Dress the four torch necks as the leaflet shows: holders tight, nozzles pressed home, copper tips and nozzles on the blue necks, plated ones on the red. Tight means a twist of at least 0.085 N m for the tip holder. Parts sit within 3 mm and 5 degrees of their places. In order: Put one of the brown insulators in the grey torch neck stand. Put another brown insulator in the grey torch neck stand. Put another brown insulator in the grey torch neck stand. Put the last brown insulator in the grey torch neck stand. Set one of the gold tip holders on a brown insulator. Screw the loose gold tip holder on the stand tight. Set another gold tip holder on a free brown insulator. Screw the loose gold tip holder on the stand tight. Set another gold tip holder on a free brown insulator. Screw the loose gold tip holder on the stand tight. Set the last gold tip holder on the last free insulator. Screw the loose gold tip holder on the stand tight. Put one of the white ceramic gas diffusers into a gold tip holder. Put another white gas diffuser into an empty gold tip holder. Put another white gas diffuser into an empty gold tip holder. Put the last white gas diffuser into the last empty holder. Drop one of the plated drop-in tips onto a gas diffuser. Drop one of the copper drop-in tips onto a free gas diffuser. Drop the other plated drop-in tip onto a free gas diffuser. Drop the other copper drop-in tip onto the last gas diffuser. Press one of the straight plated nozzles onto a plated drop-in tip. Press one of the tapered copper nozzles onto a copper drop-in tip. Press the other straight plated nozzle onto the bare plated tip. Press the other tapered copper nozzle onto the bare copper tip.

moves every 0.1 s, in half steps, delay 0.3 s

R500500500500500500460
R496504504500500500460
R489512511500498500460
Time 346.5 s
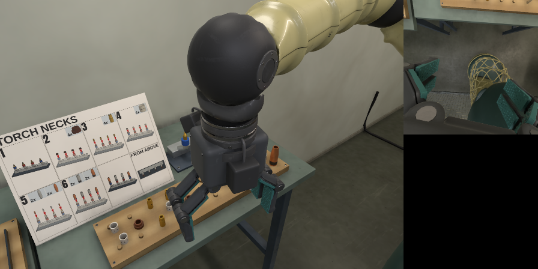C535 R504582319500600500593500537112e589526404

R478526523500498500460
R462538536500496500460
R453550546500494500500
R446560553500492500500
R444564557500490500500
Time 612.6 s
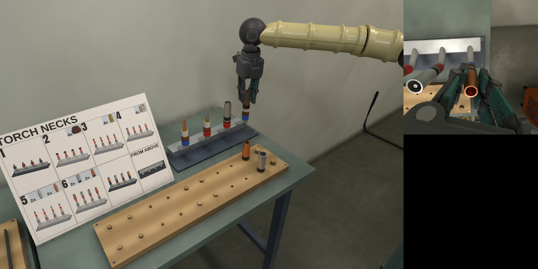C535 R537622482500600500597500526022e653572450

R497524500
R498526501
R498522501
R500514500
R499508498
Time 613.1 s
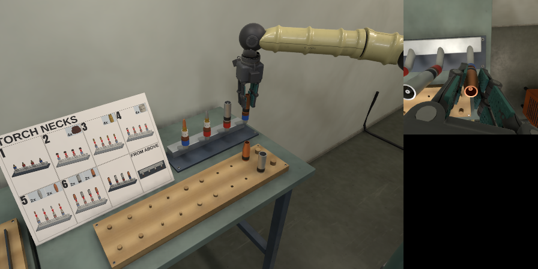C535 R537626481500600501597500526022e653573450

R499502498
R499496498
R499494498
hold
hold
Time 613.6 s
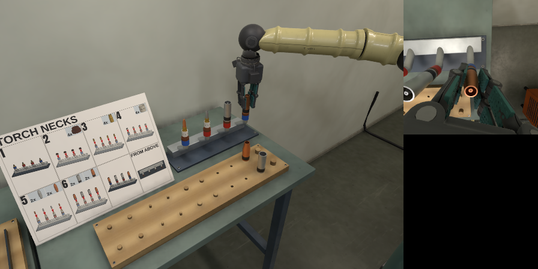C535 R537626482500600501597500526022e653573450

R499494498500500500519
hold
hold
hold
R500496500
R500482500
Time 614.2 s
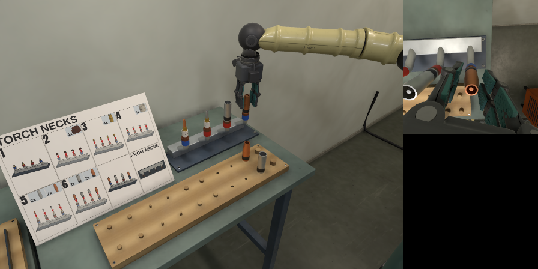C535 R537625481500600500597500526042e653573450

R500460497
R501436492
R501432473
R506446447e513480494
R510474423
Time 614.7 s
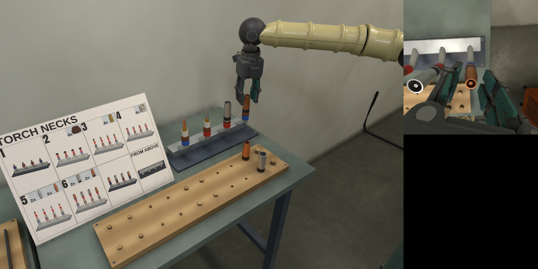C535 R537620481500600500597500526042e653571450

R511500406
R511522396
R511534396
R510544402
R510550404
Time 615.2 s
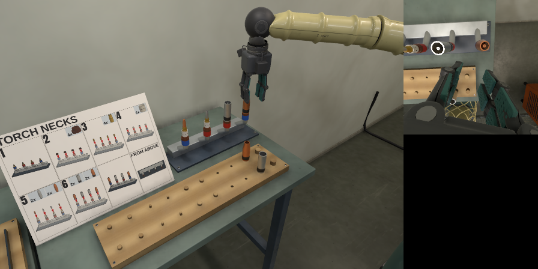C535 R539612463500600501597500526042e657565448

R510556407e509522505
R511558412e505526506
R510556423
R507552438
R503542456
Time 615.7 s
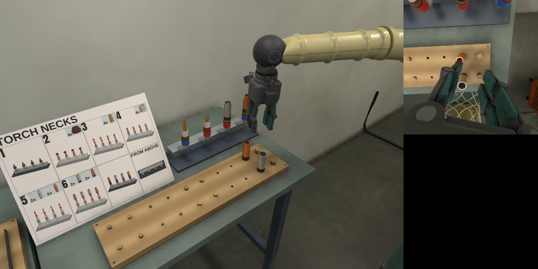C535 R542624437500600501597500526042e661567448

R502530477
R502516490
R500506497
R499502498
hold
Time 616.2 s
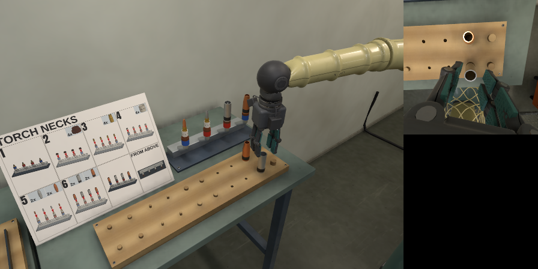C535 R544635425500600501597500526042e661572449

hold
R500514500
R500532500
R500546500
R500548500
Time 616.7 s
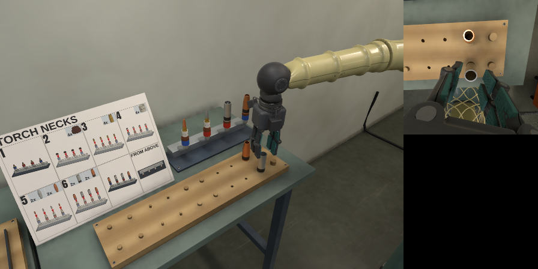C535 R544636425500600500597500526042e661572450

R500540500e499530506
R500528500e501522504
R500516500
hold
hold
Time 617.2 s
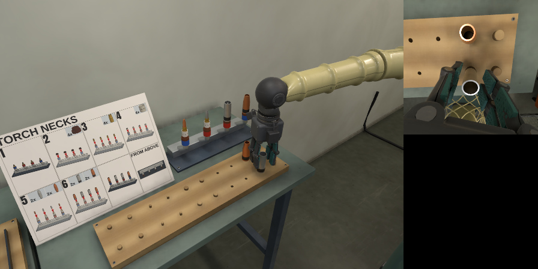C535 R544647425500600500597500526042e660578451

R499500498498500501468
hold
R500500500500500500500
hold
R499496498
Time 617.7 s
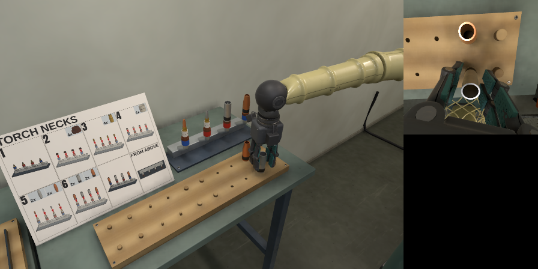C535 R544649425500600500597500526034e660579451

R500486500
R500472500
R496446501
R489424506
R479410515
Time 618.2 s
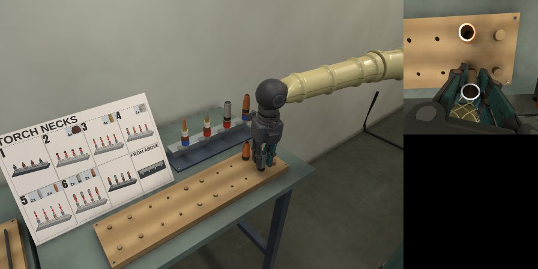C535 R544647425500600500597500526022e660578451

R465408523e472464494
R452414533
R442422539
R434432546
R428440548
